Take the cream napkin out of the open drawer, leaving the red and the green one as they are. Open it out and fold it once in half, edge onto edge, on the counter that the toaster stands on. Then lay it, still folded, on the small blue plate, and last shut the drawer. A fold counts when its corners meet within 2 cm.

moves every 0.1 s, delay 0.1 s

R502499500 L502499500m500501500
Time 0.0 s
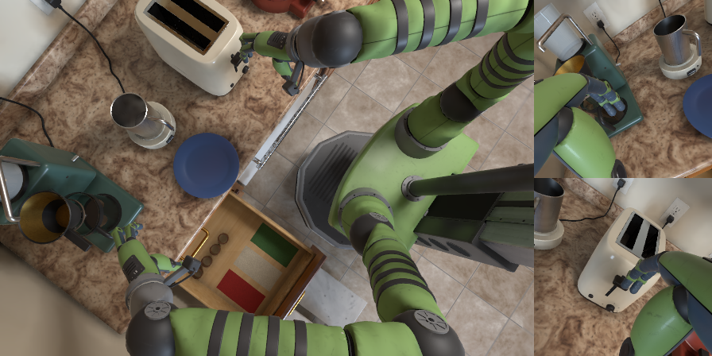C585 R502663325500600500418500557118t515472641i523610644m506610644e618606331 L445659225500600500582500443118t515527641i523390644m506390644e558610199

L504502496500497500500t500495502i500506500m500506500
L508506490500493500500t500489502i500512500m500512500
L513513481500488500500t500489502i500512500m500512500
L518519473500483500500t500492503i500512500m500512500
L521525467500479501500t500490500i500512500m500512500
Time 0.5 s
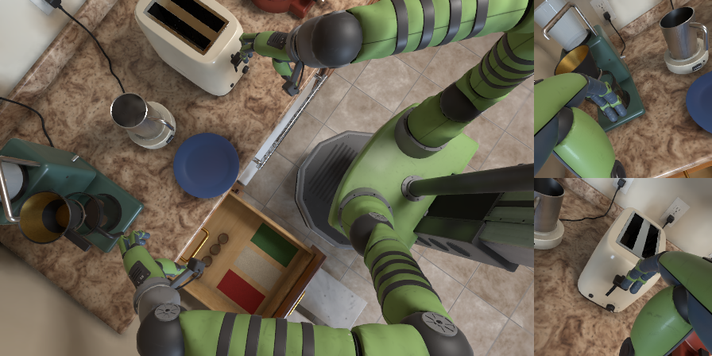C585 R502663325500600500418500557118t515472641i523610644m506610644e618606331 L447661222500600500586500448102t515517643i523401644m506401644e561609199

L522528464500477501500t500492499i500512500m500512500
L523531462500476501500i500512500m500512500
R501499501 L523534461499476500500t500495500i500512500m500512500
L523539460499476500500t500492499i500512500m500512500
L523543459499477500500t500491500i500505500m500505500
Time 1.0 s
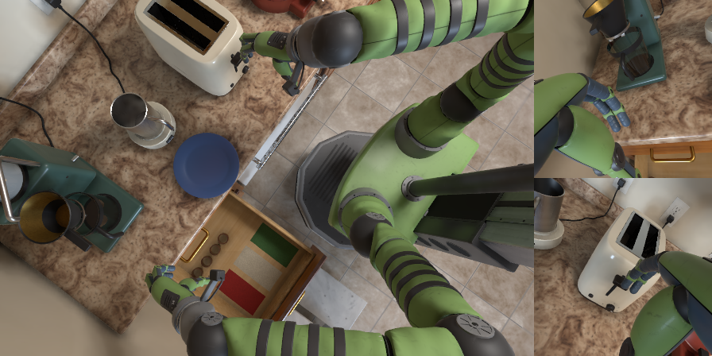C585 R502663325500600500418500557118t515472641i523610644m506610644e618606331 L456675205500600500598500482071t515508645i523422644m506422644e574609199

L522547459500478500500t500493501i500505500m500505500
L521550460500479500500t500490501
L519552461500481500500t500490501i500503500m500503500
L518554463499483500500t500498500m500501500
L516556465499485500500t500493501i499507498m500504499
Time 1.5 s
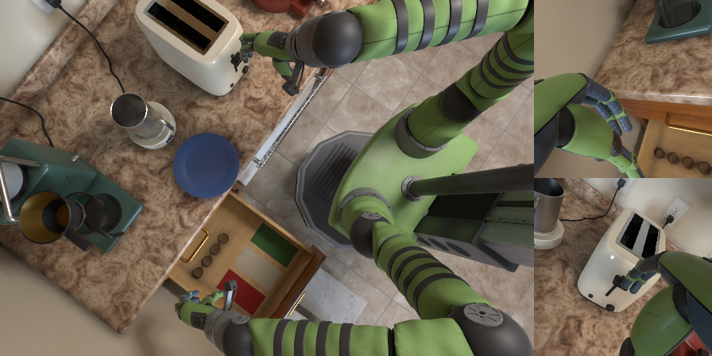C585 R502663325500600500418500557118t515472641i523610644m506610644e618606331 L465696188500600501599500513049t515493646i523429644m506429644e579607203

L514558467499487500500t500497500i500501500m500501500
L512560469500489500500t500494501i500503500m500502500
L510561471500491500500t500484502i500507499m500504499
L509561472500492500500t500499500i500497500m500499500
L509562473499493500500i500495501
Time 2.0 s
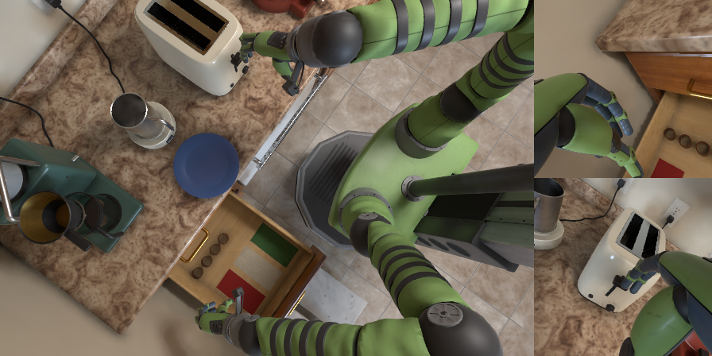C585 R502663325500600500418500557118t515472641i523610644m506610644e618606331 L470721175500600501595500530031t515482648i523437643m506433643e569607203

L510562474499493500500m500496501
L512563475499492501500
L515563478500490501500
L518563481500488501500
L521563486500487500500
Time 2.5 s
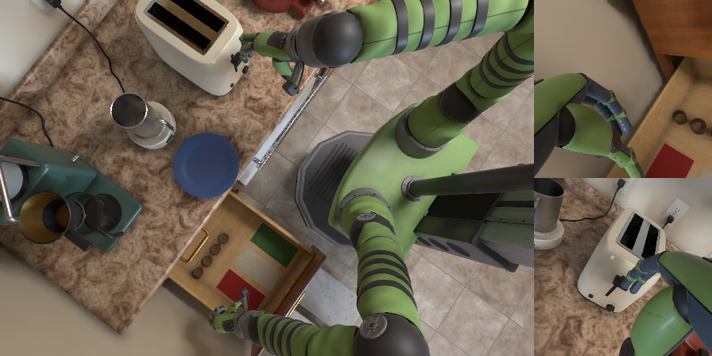C585 R502663325500600500418500557118t515472641i523610644m506610644e618606331 L474748165500600501591500541044t515488646i523430644m506429644e548613197

L523563492499486500500
L526563497499485500500
L529562502499483500500
L532561505499482500500
L533560508499481500500
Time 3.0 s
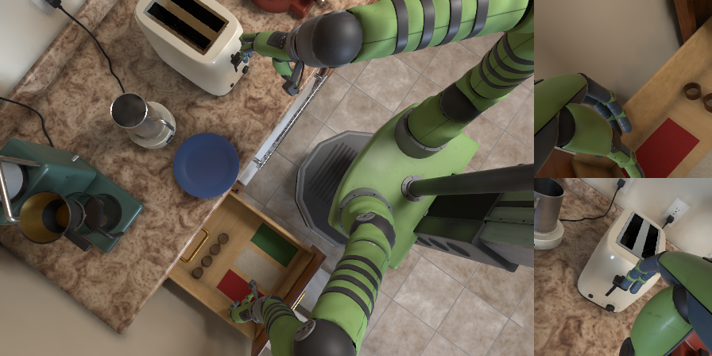C585 R502663325500600500418500557118t515472641i523610644m506610644e618606331 L485775162500600500580500560044t515488646i523430644m506429644e526626190

L533559509500481500500
L532557509500482500500
L529550508500484500500
L524540507499487500500
L516526505499491500500
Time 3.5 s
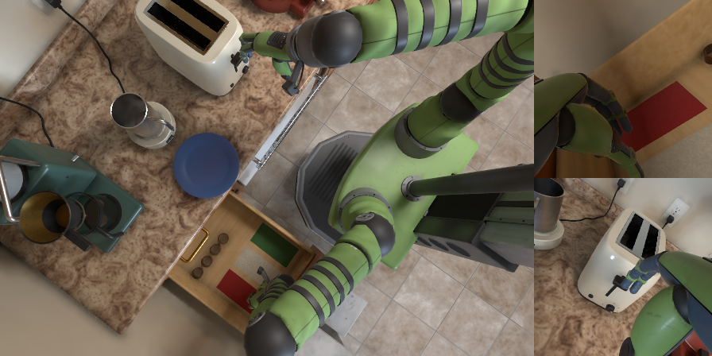C585 R502663325500600500418500557118t515472641i523610644m506610644e618606331 L497799166500600500562500579044t515488646i523430644m506429644e504648184

hold
L503504501
hold
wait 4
L501498501
hold
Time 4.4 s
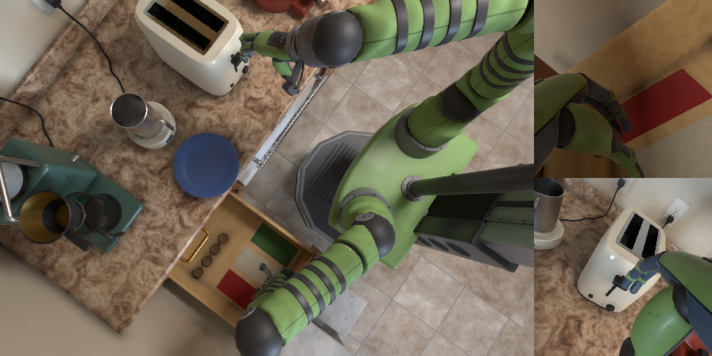C585 R502663325500600500418500557118t515472641i523610644m506610644e618606331 L500804167500600500557500582044t515488646i523430644m506429644e499657183

hold
hold
L505509499501500500500
L509519498502500499500
L514531497
L515536497503500498500
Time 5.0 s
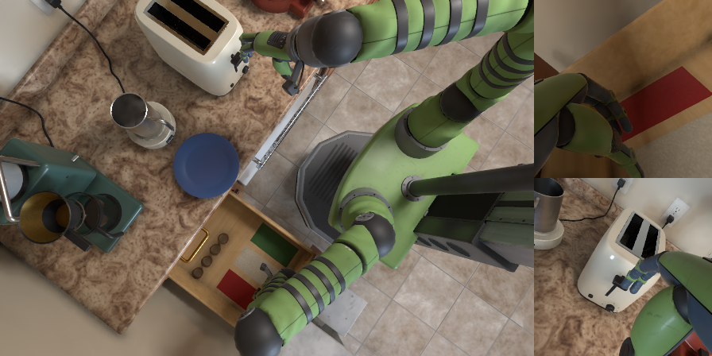C585 R502663326500600500418500557118t515472641i523610644m506610644e618606331 L501807167500600500557499582044t515488646i523430644m506429644e498659182

L516539497
L515537497502500499500
L511531498
L507522499501500500500
L503512500
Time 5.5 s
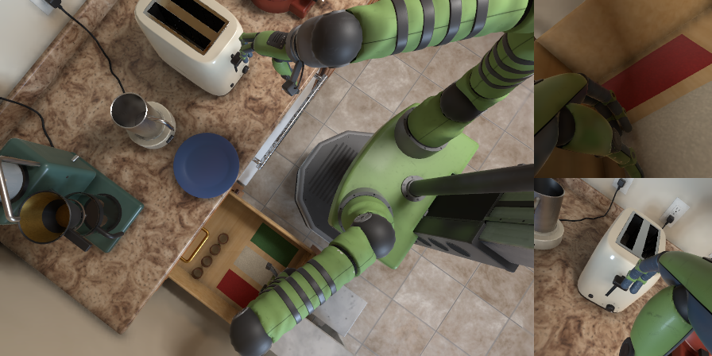C585 R502663325500600500418500557118t515472641i523610644m506610644e618606331 L507822166503600504557496582044t515488646i523430644m506429644e494677176

L501505500
hold
Li500499500
hold
Lt500497500i500502500m500502500
L502502502501500499500t500495500i500503500m500505500
L503502503
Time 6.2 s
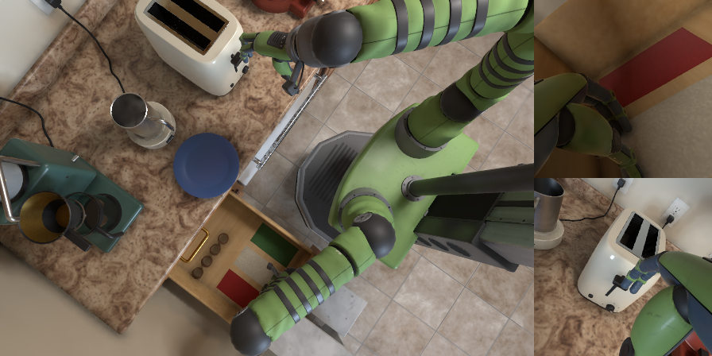C585 R502663325500600500418500557118t515472641i523610644m506610644e618606331 L508825166502600504557496582043t515489646i523431643m506430643e494680175

L503502504501500499500t500495500i500503501m500504500
L503502504t499495500i500503501m500504500
L503502504501500499500t499495500i500503501m500504500
L503502504t500495500i500504500m500504500
L503502504t500495500i500499500m500504500
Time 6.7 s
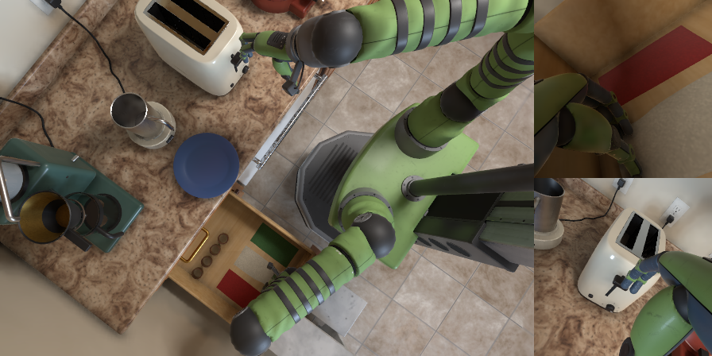C585 R502663325500600500418500557118t515472641i523610644m506610644e618606331 L508825167503600505557494582032t515483647i523435644m506438643e494679175

L503502505501501499500t500495500i500499500m500504500
L504502505t500495500m500504500
L504502505t500495500i500499501m500504501
L504502505501500499500t500495500m500504501
L504502505t500495500m500505500
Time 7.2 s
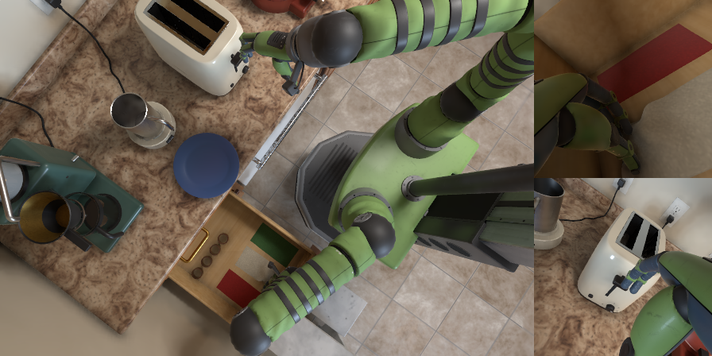C585 R502663325500600500418500557118t515472641i523610644m506610644e618606331 L509825168504600506557493582023t515477647i523434643m506444644e494679175

L504503505t500495500m500506499
L504503505t500495499m500506499
L504502506m500506500
L504501506t500495499m500501499
Lt499495499
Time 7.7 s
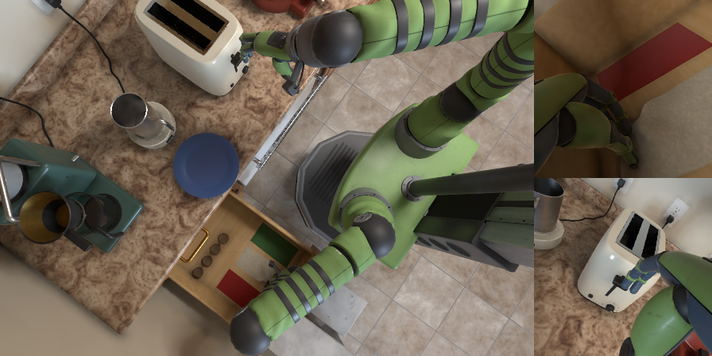C585 R502663325500600500418500557118t515472641i523610644m506610644e618606331 L510824169504600506557493582014t516470646i523434644m506450645e494680176

L502500503501500499500t499495499
L502499502t499495499
L502497502t500495499
L501493502t500495499
L501488501t500499500m500501500
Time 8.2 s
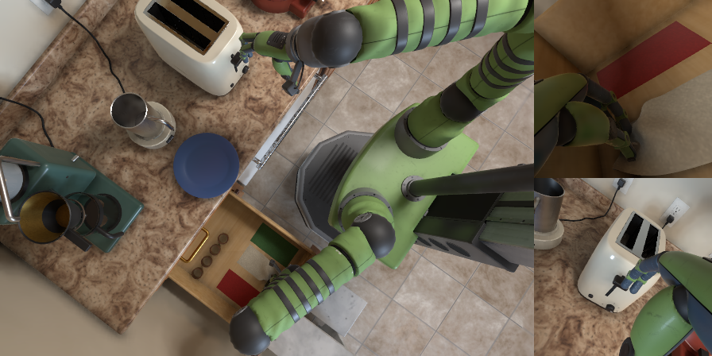C585 R502663325500600500418500557118t515472641i523610644m506610644e618606331 L511824170504600506557492582008t515463645i523433644m506448644e493679176

L500484501t500494500i500506499m500504499
L501483500t500487499i499510497m500506498
L500483500t501482497i499511496m500506497
L501484500i499508497m500507497
Lt500486497m500508497
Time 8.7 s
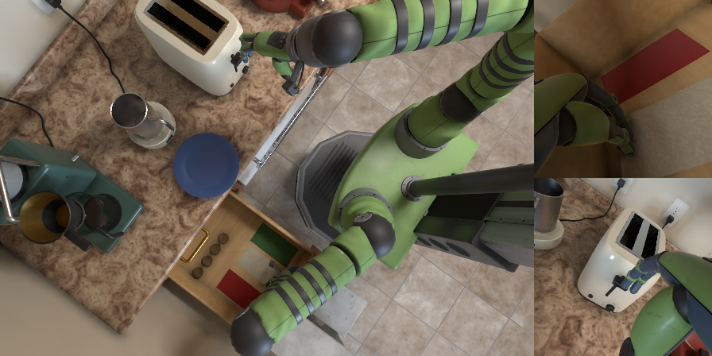C585 R502663326500600500418500557118t515472641i523610644m506610644e618606331 L511819170505600507557492582000t516456645i522443641m506448644e495673177

L501494500t500487497i500504499m500510496
Lt500486497
hold
Li499504499
hold
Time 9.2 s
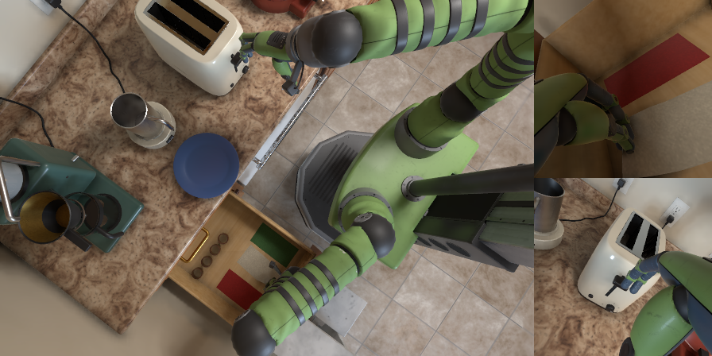C585 R502663325500600500418500557118t515472641i523610644m506610644e618606331 L511816170505600507557492582000t517454644i523444641m507448644e496670177

hold
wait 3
L493492504
L485484509
L475476514499500501500
L472472517
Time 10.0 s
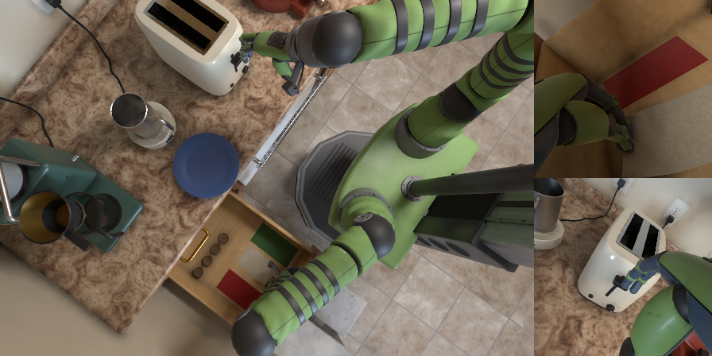C585 R502663325500600500418500557118t515472641i523610644m506610644e618606331 L509814171505600507557492582000t517454644i522444642m507448644e496667179

L469469518498501501500
L469466518
L469464517499502501500
L471461516499503501500
L472459515499505501500
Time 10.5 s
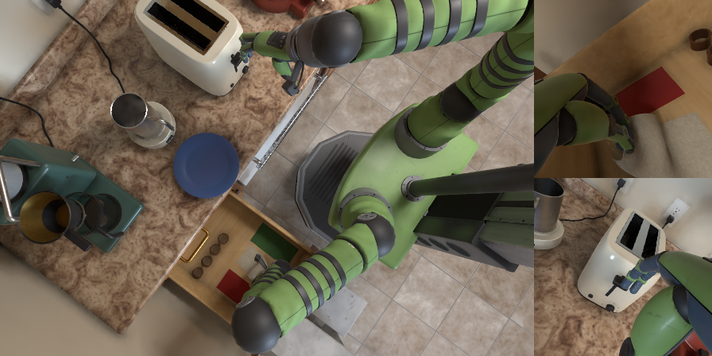C585 R502663326500600500418500557118t515472641i523610644m506610644e618606331 L496802178504600505557494582000t517454644i522444642m507448644e498651191

L474456515499506501500
L475454514500506500500
L476452514500507500500
L476451513500507500500
L477452513500507500500
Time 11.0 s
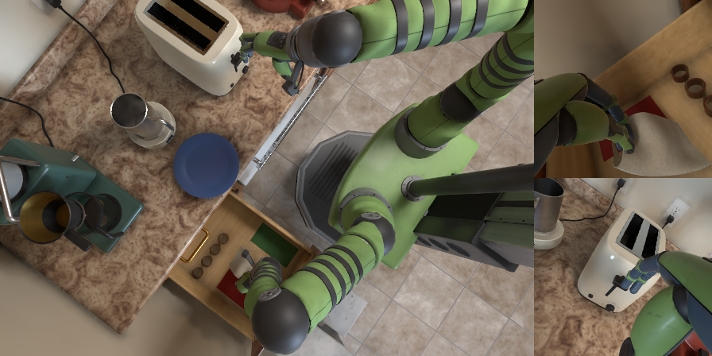C585 R502663325500600500418500557118t515472641i523610644m506610644e618606331 L484784184503600504564495577000t517454644i522444642m507448644e510633200

L481458511500506500500
L485466509501505500500
L491479505
Lm499510496
L500497501500501500500
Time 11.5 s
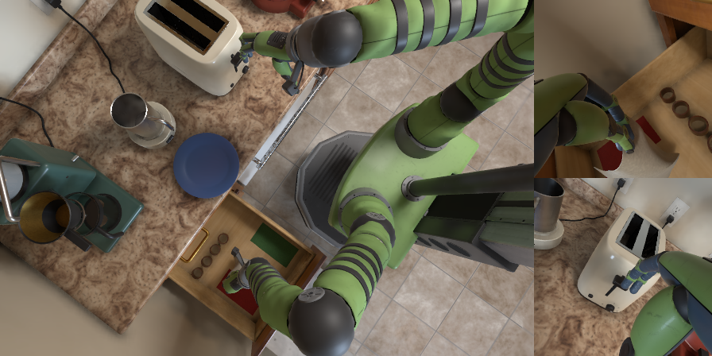C585 R502663325500600500418500557118t515472641i523610644m506610644e618606331 L476767188504600504570495571000t517454644i522445642m507448645e525621203

hold
Lt500486497i499505498
hold
hold
hold
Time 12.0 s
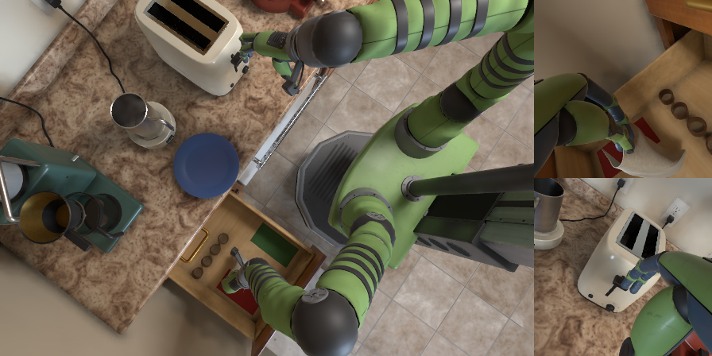C585 R502663325500600500418500557118t515472641i523610644m506610644e618606331 L476767188504600504570494571000t516454644i522444642m506449645e525620203

hold
hold
hold
hold
hold
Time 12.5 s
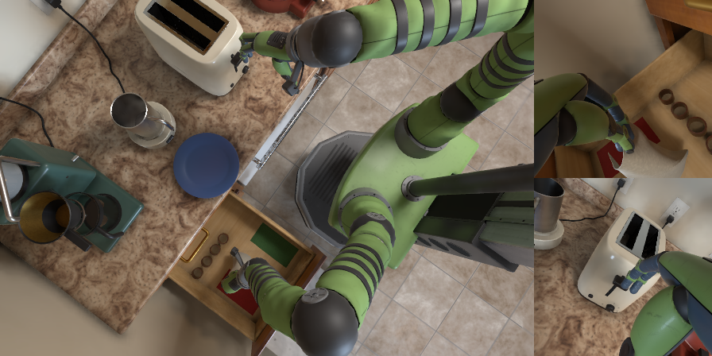C585 R502663325500600500418500557118t515472641i523610644m506610644e618606331 L476767188504600504570494571000t516454644i522444642m506449645e525620203

hold
hold
hold
hold
hold
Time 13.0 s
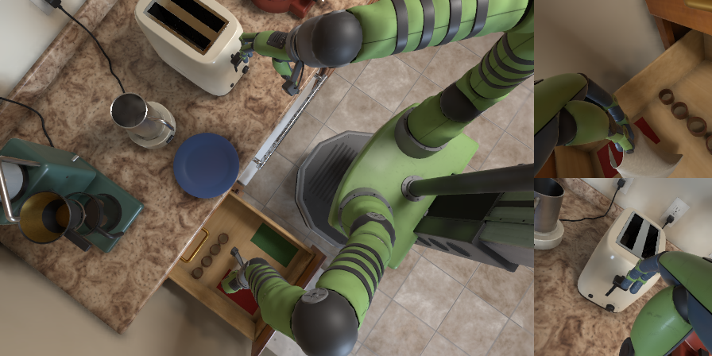C585 R502663325500600500418500557118t515472641i523610644m506610644e618606331 L476767188504600504570494571000t516454644i522444642m506449645e525620203

hold
hold
hold
hold
Rt500501500i500499500m500499500 L499493498499504501500
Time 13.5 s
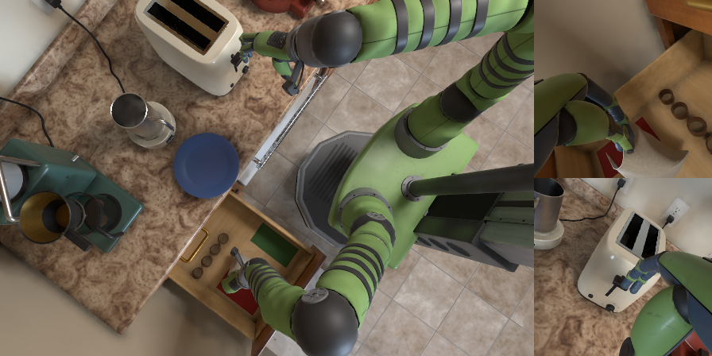C585 R502663325500600500418500557118t515472641i523610644m506610644e618606331 L476767188504600504570494571000t516454644i522444642m506449645e525620203

Rt500506502i500493500m500493500 L497487495499509501500
Rt500511502i500488500m500488500 L495479492499515501500
Rt500511504i500488500m500488500 L494474490499519500500
Rt500512500i500488500m500488500 L493469489499522501500
Rt500509499i500488500m500488500 L493465488499523501500
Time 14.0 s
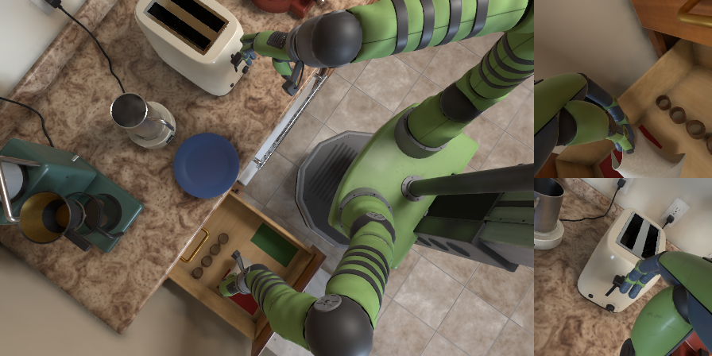C585 R502663325500600500418500557101t515482644i523599644m506599644e618606331 L474762186504600502580496560000t516454644i522444642m506449645e532618201

Rt500506498i500488500m500488500 L492462488499524501500
R504499501t500507501i500488500m500488500 L491459489499524501500
R512500506500498500500i500495500m500495500 L490454491499524501500
R524500513500495501500i500495500m500495500 L490450492500524500500
R539501524498492503500t500506499 L490442494500524500500
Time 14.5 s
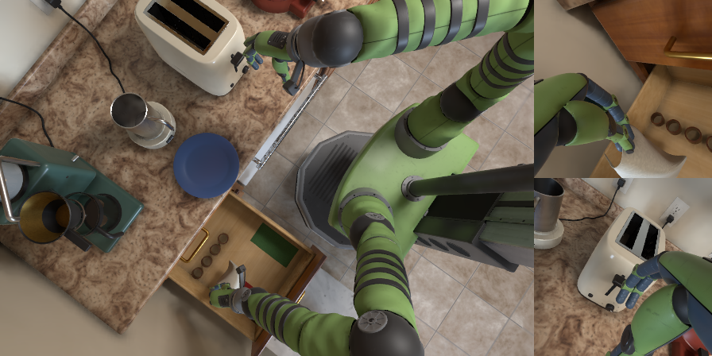C585 R503663326500600500418500557074t515493646i523581644m506582644e619606331 L470747181503600499595497530000t516454644i522444642m506449645e548612198

R549501531494490505500t500505500 L489437496500523500500e541494494
R550503535490491508500t500503500 L489432499500519500500e539495496
R544505535486493511500t500504500 L488430502500516500500
R535507532483496514500t500501501i500498500m500499500 L488430504501513499500
R529508530481498515500t500508502i500494499m500496499 L488429505501512499500
